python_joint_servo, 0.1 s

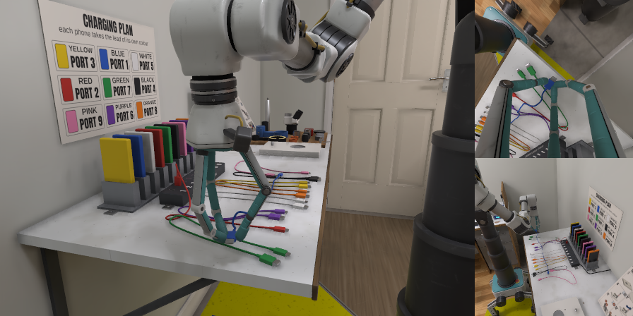R joints 34 -1 -81 90 34 -101 72, 365 162 56, -1 -10 -100, 98 21 -3, 7, tips 0 -20 198, 3 4 199, -4 3 199. Torso joints 519. Base. Camera 214 562 286, 30 -92 -25, -95 -30 -2
arm.servo_j([0.599, -0.026, -1.422, 1.572, 0.585, -1.769, 1.249])
arm.gripper.move(0.007)
arm.move_thumb(0.000, -0.020, 0.198)
arm.move_index(0.003, 0.004, 0.199)
arm.move_middle(-0.004, 0.003, 0.199)
torso.move(0.519)
base.move(0.000, 0.000, 0.000)

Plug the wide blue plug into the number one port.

arm.servo_j([0.597, -0.039, -1.421, 1.561, 0.580, -1.767, 1.261])
arm.gripper.move(0.018)
arm.move_thumb(0.000, 0.000, 0.192)
arm.move_index(-0.021, -0.012, 0.185)
arm.move_middle(0.020, -0.011, 0.186)
